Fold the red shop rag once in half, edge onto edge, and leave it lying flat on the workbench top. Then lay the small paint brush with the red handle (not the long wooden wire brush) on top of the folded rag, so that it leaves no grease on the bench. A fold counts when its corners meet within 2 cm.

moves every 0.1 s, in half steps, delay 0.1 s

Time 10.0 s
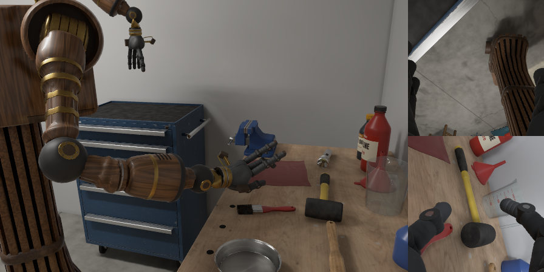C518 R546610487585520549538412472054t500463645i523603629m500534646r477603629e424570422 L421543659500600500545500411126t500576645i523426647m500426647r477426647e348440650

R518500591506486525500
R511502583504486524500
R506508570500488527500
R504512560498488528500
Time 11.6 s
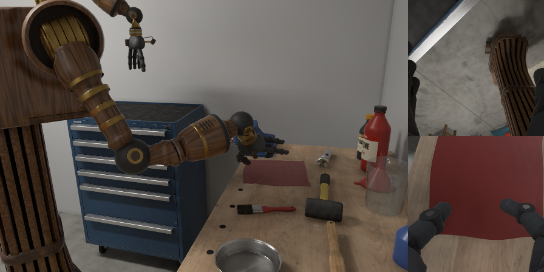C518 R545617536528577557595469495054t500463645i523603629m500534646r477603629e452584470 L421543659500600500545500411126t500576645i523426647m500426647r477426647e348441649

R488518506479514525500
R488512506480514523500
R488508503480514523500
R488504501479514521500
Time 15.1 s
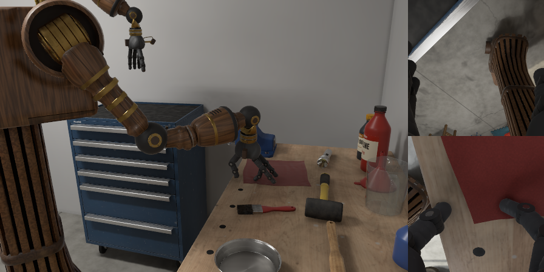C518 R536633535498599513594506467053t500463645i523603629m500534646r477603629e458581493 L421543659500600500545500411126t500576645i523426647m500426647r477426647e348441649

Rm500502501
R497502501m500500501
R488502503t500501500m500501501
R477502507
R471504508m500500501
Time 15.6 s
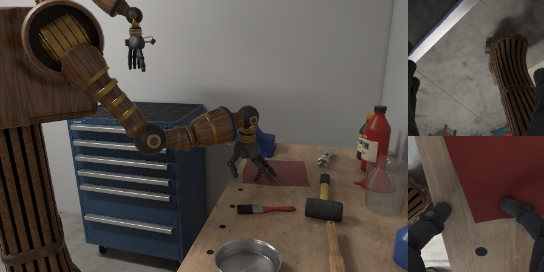C518 R534633535499599513594506467054t500463645i523603629m500535646r477603629e457581493 L421543659500600500545500411126t500576645i523426647m500426647r477426647e348441649

R471504508
R471504510m500498501
R471504508500500500500t500502500m500496500
R477510507499498488500t500503499i500499501m500495499r500499501
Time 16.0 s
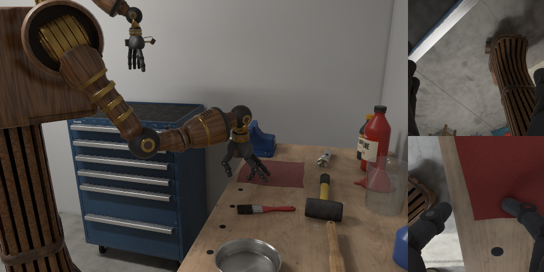C518 R528632538500599513594505467055t500464645i523603629m500536647r477603629e451585494 L421543659500600500545500411126t500576645i523426647m500426647r477426647e348441649

R483514503499496475500t500507499i500496503m500490498r500496503
R484514501501496467500t500509499i500494505m500487498r500494505
R487514500502494463500t500506499i500494505m500491499r500494505
R487512500502494463500t500507499i500494505m500489499r500494505
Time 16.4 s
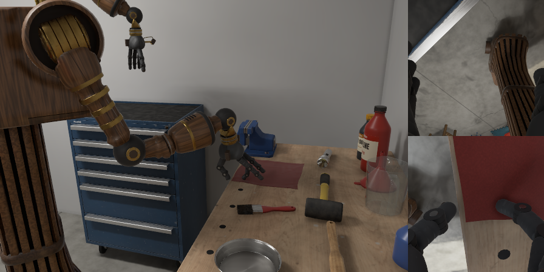C518 R526634538520597513594485470040t500470644i523598633m500528645r477598633e441590493 L421543659500600500545500411126t500576645i523426647m500426647r477426647e348441649

R489512499501494465500t500505500i500494505m500493500r500494505
R491510500501494471500t500507500i500493505m500491499r500493505
R493508501501494480500t500507499i500494504m500490498r500494504
R496506500502496487500t500507499m500489498
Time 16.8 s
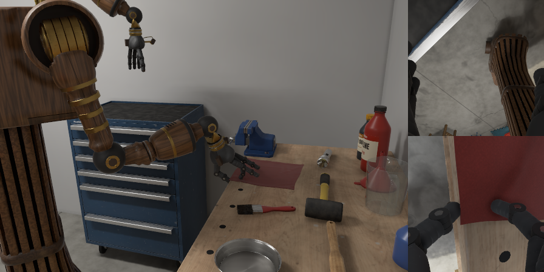C518 R524636538543589515589461474029t500476644i523590639m500523645r477590639e424595491 L421543659500600500545500411126t500576645i523426647m500426647r477426647e348441649

R496506500501498489500t500506499i500496502m500490498r500496502
R494506499501498489500t500506499i500496502m500491498r500496502
R493506501501498489500t500503500m500496500
R493506501501496489500m500496500
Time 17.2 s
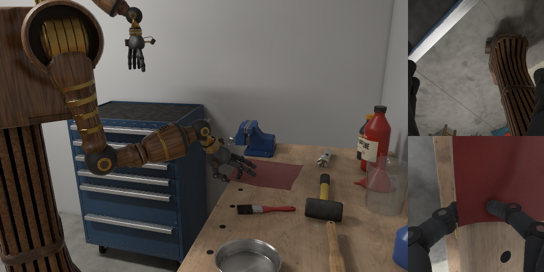C518 R523636539551585516585454476022t500480643i523585642m500519645r477585642e418596491 L421543659500600500545500411126t500576645i523426647m500426647r477426647e348441649

R493506501501496489500t500502500i500500499r500500499
R495504502502496487500t500502500i500502499m500495499r500502499
R493504501500496487500t500503500m500493499
R493504501501496485500i500503499r500503499
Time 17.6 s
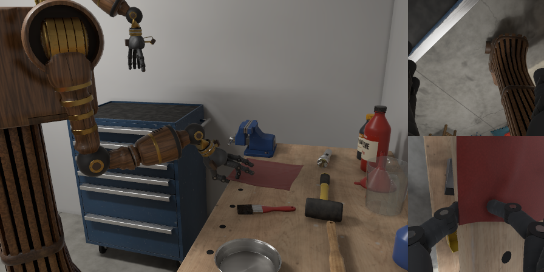C518 R523636539557580518582447478020t500481643i523586641m500519645r477586641e414596490 L421543659500600500545500411126t500576645i523426647m500426647r477426647e348441649

R490504502502494483500i500501499r500501499
R490504502501492480500t500502500i500501499m500494499r500501499
R491502500502492479500t500502500
R493496501501494480500t500502500m500494499
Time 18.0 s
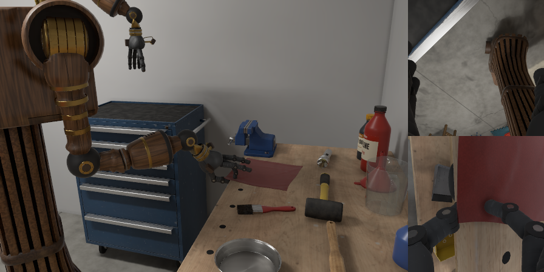C518 R521637539568570522573434482014t500484643i523588640m500516645r477588640e404596488 L421543659500600500545500411126t500576645i523426647m500426647r477426647e348441649

R493490501501496485500t500503500m500495499
R492488503t500503500m500495499
R492492503t500503499i500497502r500497502
R496492503499502506500t500500501i500514489m500502502r500514489
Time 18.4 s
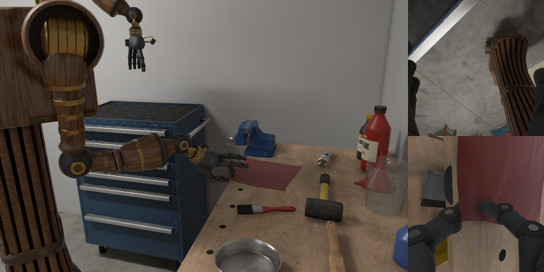C518 R519635540572565523569429483007t500486643i523588640m500510644r477588640e401596488 L421543659500600500545500411126t500576645i523426647m500426647r477426647e348441649

R499492502499504515500t500501502m500500503
R502492501500508522500i500513490r500513490
R503494499499508526500t500503501m500496501
R502496501499506520500t500505500m500494500
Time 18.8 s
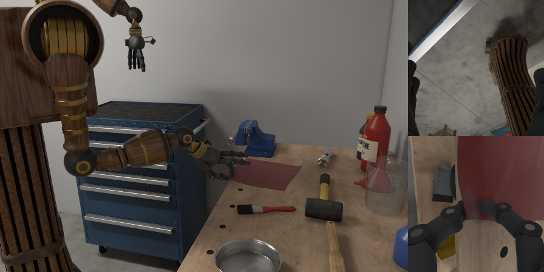C518 R519634540565574520576439480006t500487645i523601630m500511647r477601630e404596490 L421543659500600500545500411126t500576645i523426647m500426647r477426647e348441649

R502498501t500505500m500494500
Rt500505500m500494500
R498498499t500506500m500493499
Rt500507499
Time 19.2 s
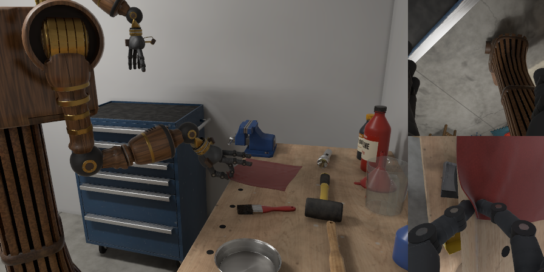C518 R519633540560578519580443479000t500490646i523602629m500507648r477602629e408596491 L421543659500600500545500411126t500576645i523426647m500426647r477426647e348441649

Rt500504498m500494497
R505496503497500501500t500508496i500498502m500487494r500498502
R518486509491504509500t500511495i500495504m500482492r500495504
R532474518485508517500t500512494i500494505m500481491r500494505
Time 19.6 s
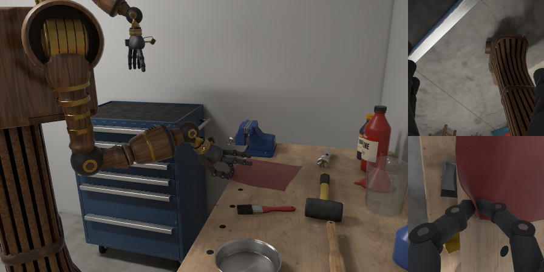C518 R521632541558580516581445479000t500491646i523601630m500507648r477601630e411596494 L421543659500600500545500411126t500576645i523426647m500426647r477426647e348441649

R541466522482510523500i500494505r500494505
R542464523481512526500i500494505r500494505
R543466521479512525500i500493505r500493505
R547468518481508522500t500512495i500493504r500493504
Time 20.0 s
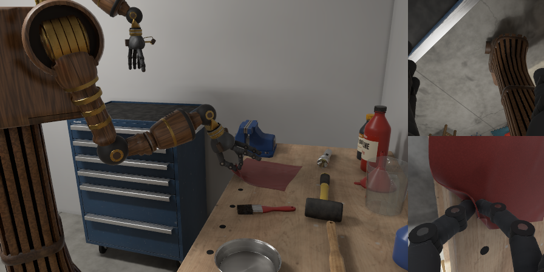C518 R530625545543590499588458479000t500491646i523593636m500506648r477593636e430591507 L421543660500600500545500411126t500576645i523426647m500426647r477426647e348441649

R553470515487500518500i500493504r500493504
R561474512494492513500i500493504r500493504
R568482506498486508500i500493504r500493504
R572486504501482507500i500494503r500494503 L499498497
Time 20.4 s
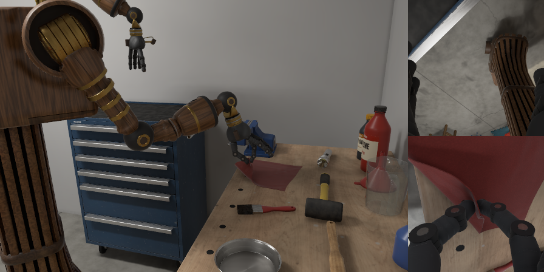C518 R543620547533594495593466486000t500491646i523585641m500506648r477585641e450582511 L421543659500600500545500411126t500576645i523426647m500426647r477426647e348441650

R573488505501482507500i500494503r500494503 L498500499
R572492502502484505500i500495503r500495503 L499500502
R571500492506492501500
R570508480512498499500
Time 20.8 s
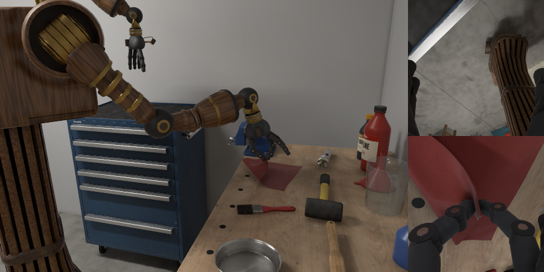C518 R559619547530595500595470495000t500491646i523579645m500506648r477579645e465571509 L421543660500600500545500411126t500576645i523426647m500426647r477426647e348441650

R568512471514502498500
R563514466512504497500
R552514470512504499500
R536510480510504498500
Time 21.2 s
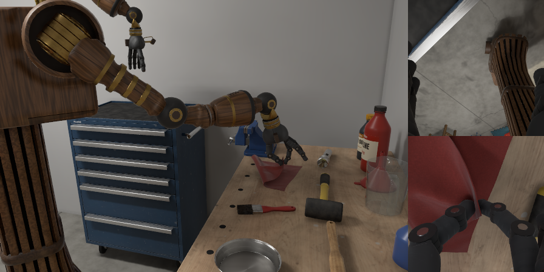C518 R573622541530595508595470490000t500491646i523578645m500506648r477578645e476562505 L421543659500600500545500411126t500576645i523426647m500426647r477426647e348441649

R518504491
R503500499 L497500501
hold
hold
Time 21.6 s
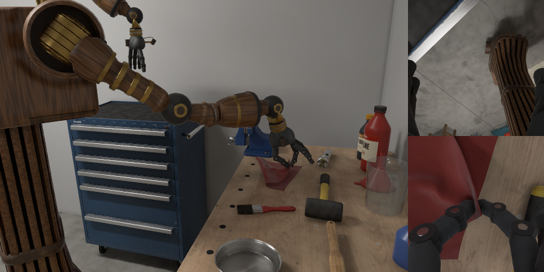C518 R576623540531595510595470489000t500491646i523578645m500506648r477578645e477561504 L421544660500600500546500411126t500576645i523426647m500426647r477426647e347441649

R500498496 L501498498
L507500499
hold
hold
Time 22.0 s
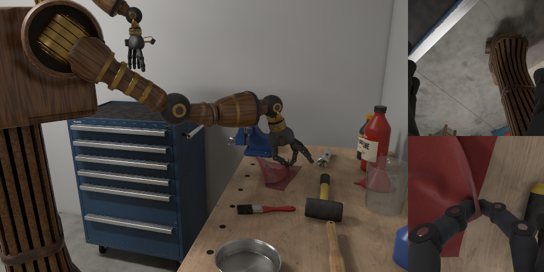C518 R576623539531594510595470489000t500491646i523578645m500506648r477578645e477561504 L421543659500600500545500411126t500576645i523426647m500426647r477426647e348441649

hold
R496496498
R494498495
R488500483497504505500 L495498497
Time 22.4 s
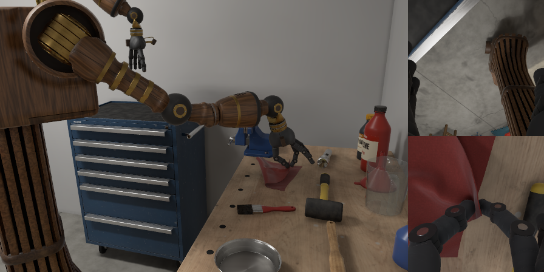C518 R575623538531594510595470488000t500491646i523578645m500506648r477578645e477561503 L421543659500600500545500411126t500576645i523426647m500426647r477426647e348441649

R486506473495510511500 L499498502
R484510468491514514500
R482510464490516515500
R480508459492516516500
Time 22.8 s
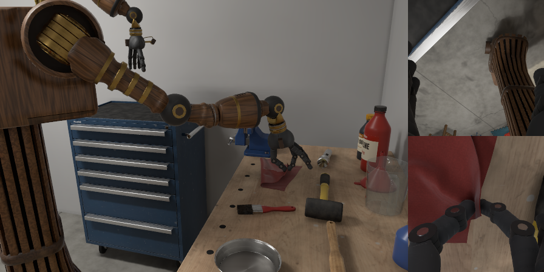C518 R572625531523597502596478481000t500491646i523578645m500506648r477578645e477561502 L422543660500600500545500411126t500576645i523426647m500426647r477426647e348441650

R477508456492516516500
R474508452494518513500
R478512449498520508500 L499498497
R482518455501520507500
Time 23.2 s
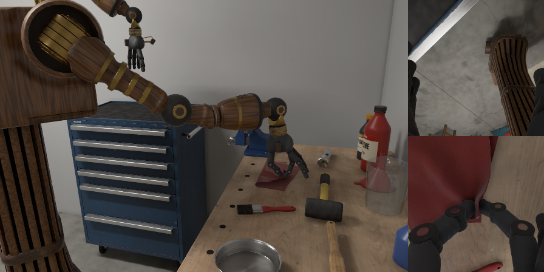C518 R566627522513599496594486468000t500491646i523578645m500506648r477578645e477562498 L420543659500600500545500411126t500576645i523426647m500426647r477426647e348441649

R484516464503520508500
R489510477502514505500 L502500501
R495502491
R498498499
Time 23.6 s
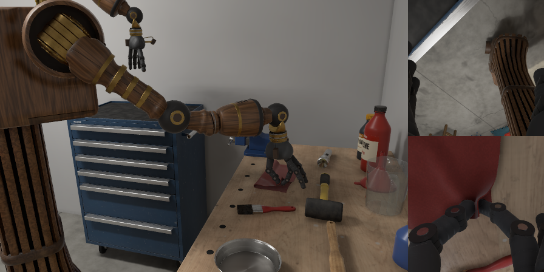C518 R564630516509600496591490459000t500491646i523578645m500506648r477578645e476564494 L421543659500600500545500411126t500576645i523426647m500426647r477426647e348441649

hold
hold
hold
hold
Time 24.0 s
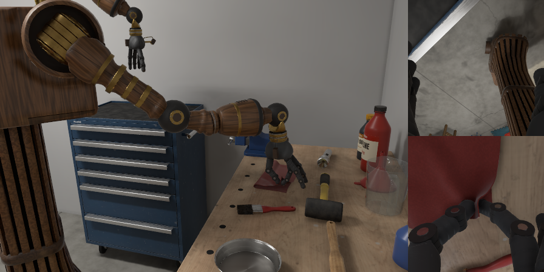C518 R563629516509600496591490459000t500491646i523578645m500506648r477578645e476564494 L421543660500600500545500411126t500576645i523426647m500426647r477426647e348441649

hold
hold
R501500494 L498500499
R502500487
R502498487t500504497i500506497m500491495r500506497
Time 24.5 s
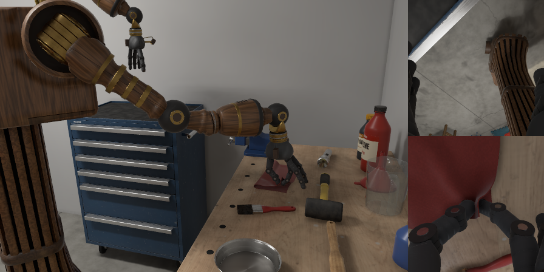C518 R564629515509600496591490459000t500491646i523578645m500506648r477578645e476564493 L421544659500600500545500411126t500576645i523426647m500426647r477426647e348441649

R503496495t500490499i500516490m500508498r500516490
R501494498t500481499i500518489m500520498r500518489
R500494500t500479499m500523499
R502494501t500486500i500511492m500517500r500511492
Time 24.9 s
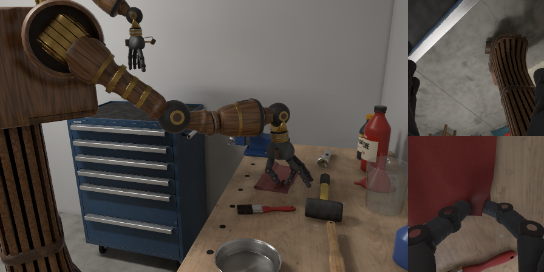C518 R564629514509600496591490459019t500480645i523593637m500517646r477593637e477564493 L421543659500600500545500411126t500576645i523426647m500426647r477426647e348441649

R503492499i500508494m500507500r500508494
R501476498
R499460497
R496450494 L498498499
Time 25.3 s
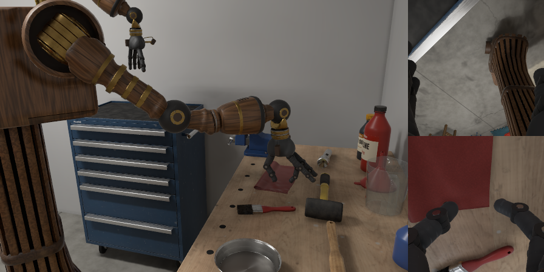C518 R565624514509600496591490459040t500471645i523602629m500528646r477602629e477564492 L421543659500600500545500411126t500576645i523426647m500426647r477426647e348441649

R491448487
R484458479
R480474473
R485490481
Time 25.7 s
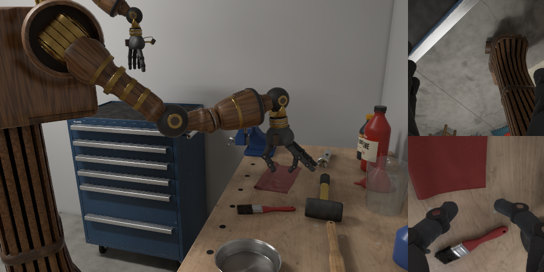C518 R561615510509599496591490459040t500470645i523603629m500528646r477603629e475567487 L421543659500600500545500411126t500576645i523426647m500426647r477426647e348441649

hold
R500500500
hold
hold
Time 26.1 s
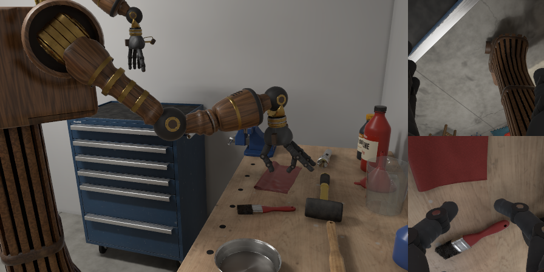C518 R561615509509600496591490459040t500470645i523603629m500528646r477603629e474568486 L421543659500600500545500411126t500576645i523426647m500426647r477426647e348441649

Rt500493502m500507502
Rt500478504m500522504
Rt500463502m500535502
Rt500464499m500538498
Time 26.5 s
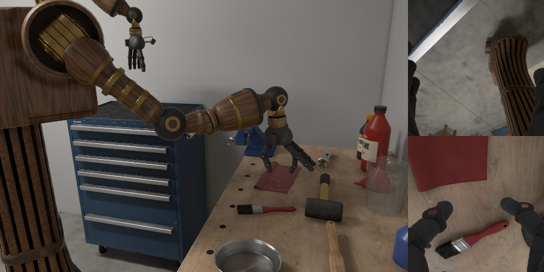C518 R561615509509600496591490459076t500453649i523603629m500547650r477603629e474568486 L421543659500600500545500411126t500576645i523426647m500426647r477426647e348441649

Rt500470496m500527496
hold
hold
hold
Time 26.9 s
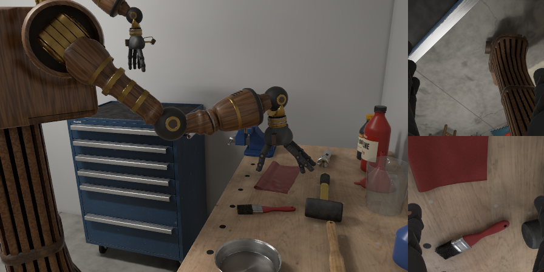C518 R561615509509600496591490459126t500425646i523603629m500574647r477603629e474568486 L421543659500600500545500411126t500576645i523426647m500426647r477426647e348441649

R495496487500512500500t500504499m500496500
R492494476502526501500t500512500m500488500
R491494473502532501500m500488500
R491492473502532501500t500510499m500489499
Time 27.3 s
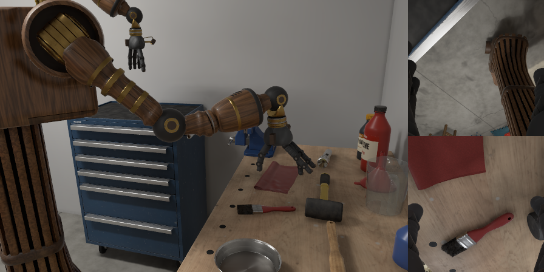C518 R559614505508600496583491445112t500434646i523603629m500563647r477603629e474568483 L421543659500600500545500411126t500576645i523426647m500426647r477426647e348441649

R488494470502532501500t500507499m500489499
R488496470502532501500t500506499m500489500
R488500470501532503500t500506499m500488500
R488502470501532503500t500507500m500487496
